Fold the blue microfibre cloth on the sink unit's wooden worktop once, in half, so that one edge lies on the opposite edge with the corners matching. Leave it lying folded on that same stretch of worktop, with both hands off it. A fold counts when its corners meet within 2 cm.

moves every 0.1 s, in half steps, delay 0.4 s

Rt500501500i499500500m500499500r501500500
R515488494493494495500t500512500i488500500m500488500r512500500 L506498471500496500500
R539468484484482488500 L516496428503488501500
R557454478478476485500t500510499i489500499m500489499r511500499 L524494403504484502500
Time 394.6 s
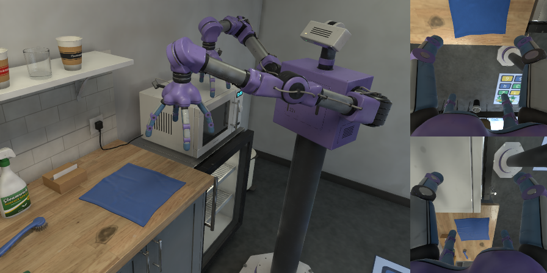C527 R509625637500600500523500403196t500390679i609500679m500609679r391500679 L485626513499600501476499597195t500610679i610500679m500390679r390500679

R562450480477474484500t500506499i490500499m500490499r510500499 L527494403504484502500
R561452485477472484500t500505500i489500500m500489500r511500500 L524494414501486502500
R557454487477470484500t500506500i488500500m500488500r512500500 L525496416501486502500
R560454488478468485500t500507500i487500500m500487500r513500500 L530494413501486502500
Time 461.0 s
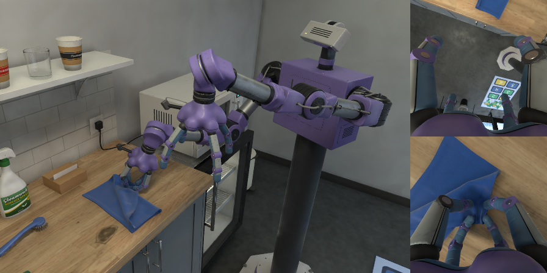C527 R433707548461592501567527569033t500473676i525500676m500525676r475500676 L501623466495600504451494587195t500610679i610500679m500390679r390500679

R502500499500500496500t500502502i501500503
R504504500500500496500t500505500i496500500
R504504500500500496500t500506500i495500500
R504504500500500496500t500506500i495500500
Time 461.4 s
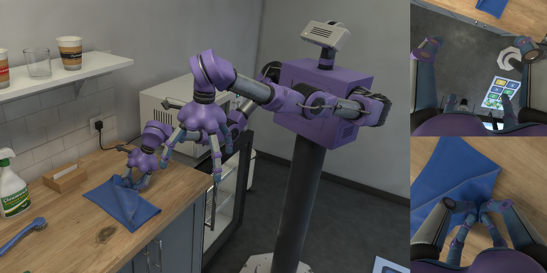C527 R433708547464593501568525569030t500475678i522500678m500524678r477499677 L501623466495600504451494587195t500610679i610500679m500390679r390500679

R503504498500500496500t500505500i495500500
R503504498t500505500i495500500
R503504498t500509495i486500492m499486494r512501495
R504504500499500498500t500518489i474500483m499473486r526501487
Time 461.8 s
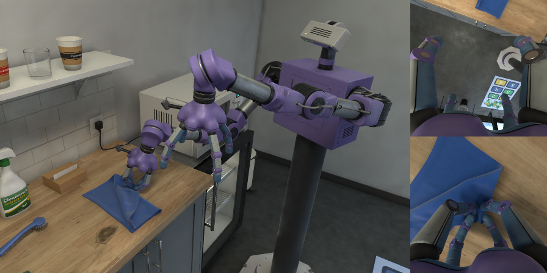C527 R434708547467594501568523569027t500481679i519500679m500528679r475499678 L501623466495600504451494587195t500610679i610500679m500390679r390500679

R504504500t500522484i468500476m500466479r533501479
Rt500518487i473498479m500475483r524501483
Rt500517488m499478485r521502485
R499490498i474497480
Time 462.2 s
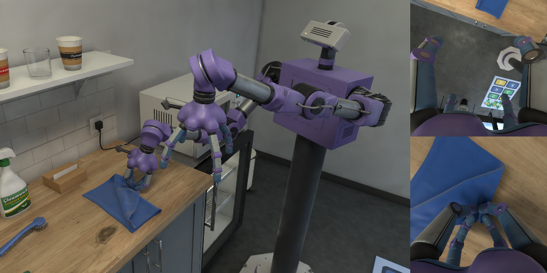C527 R435709547469595501569522569013t500489677i510501676m500521676r481499676 L501623466495600504451494587195t500610679i610500679m500390679r390500679

R498478497
R493464495
R487458494
R481456491
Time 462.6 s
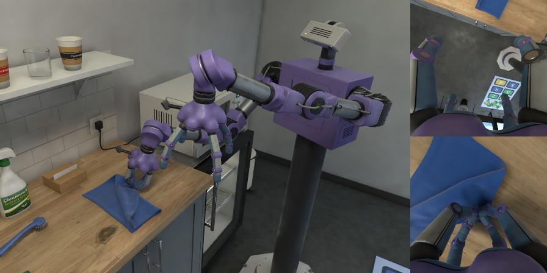C527 R436709547469595500569522569003t500492675i508503675m501515673r488498673 L501623466495600504451494587195t500610679i610500679m500390679r390500679

R480460489
R487474494
R495490499
hold
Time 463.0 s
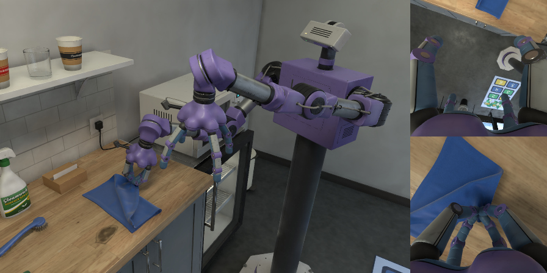C527 R434701546469595500569522569003t500492675i508503675m501515673r488498673 L501623466495600504451494587195t500610679i610500679m500390679r390500679

hold
hold
R492490493504488502500
R480482486506474506500
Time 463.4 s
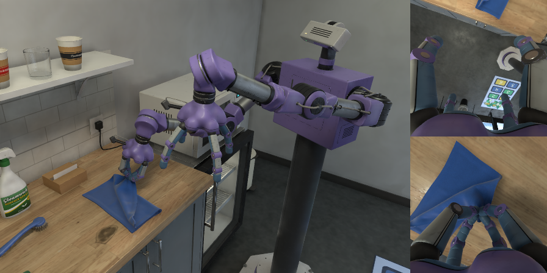C527 R431697544469595500569522569003t500492675i508503675m501515673r488498673 L501623466495600504451494587195t500610679i610500679m500390679r390500679

R470476480505468509500
R465480479504468511500
R457484479503468512500
R455490478503468512500
R451494480503468512500
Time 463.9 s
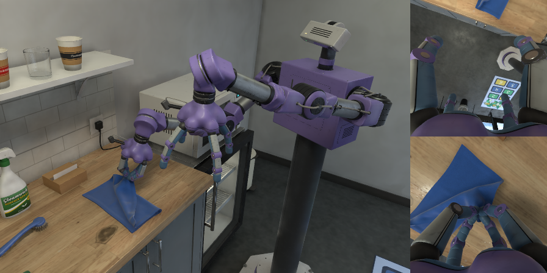C527 R429695543467594500562522575003t500492675i508503675m501515673r488498673 L501623466495600504451494587195t500610679i610500679m500390679r390500679

R450498478504468514500
R451500480502468515500
R456504484502470515500
R461506488501474513500
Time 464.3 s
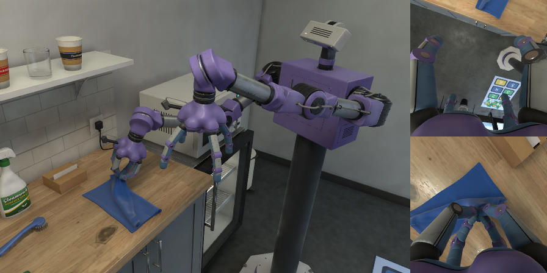C527 R420692538461592494541523588003t500492675i508503674m500515673r488497673 L501623466495600504451494587195t500610679i610500679m500390679r390500679

R469506490500478512500
R483502494500486507500
hold
hold
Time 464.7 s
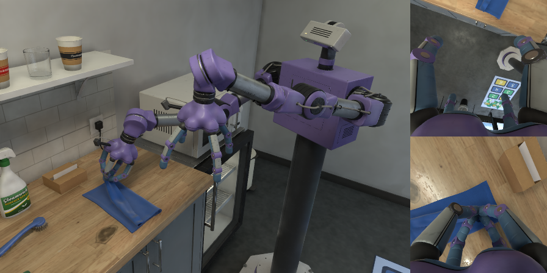C527 R410691534454588487518523596003t500492675i507503674m500515673r488497673 L501623466495600504451494587195t500610679i610500679m500390679r390500679

hold
hold
R493510495498500504500
R485520490495498507500
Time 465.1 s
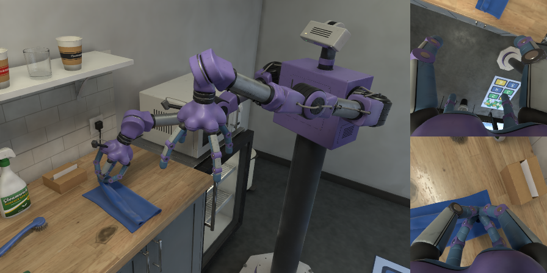C527 R406692533452586483507523597003t500492675i507503674m500515673r488497673 L501623466495600504451494587195t500610679i610500679m500390679r390500679

R482530489493496508500
R482532489493496508500
R486532492495496507500
R490524494497498506500t500516489i475497481m500478486r521503486
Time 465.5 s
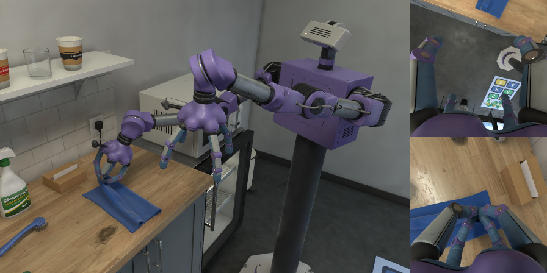C527 R406693532451585482507524597003t500492675i507503674m500515673r488497673 L501623466495600504451494587195t500610679i610500679m500390679r390500679

R495518499498498504500t500509493i484497488m500485491r513503491
R496510498499498503500t500494500i504497499m500500501r498503501
R497506499501498502500t500483503i518497504m500511505r487503505
R496502498499498503500t500484504i518498505m500513506r485503506
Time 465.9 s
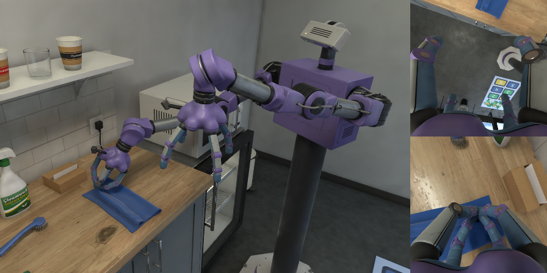C527 R402699530447582478503528596003t500492675i507503674m500515673r488497673 L501623466495600504451494587195t500610679i610500679m500390679r390500679

R495502499499498503500m501513505r485503506
R492502498499498505500t500496501m500505502r494501503
R485500495496498509500m500501500r499500500
R480504493494498513500i501500500m500499499
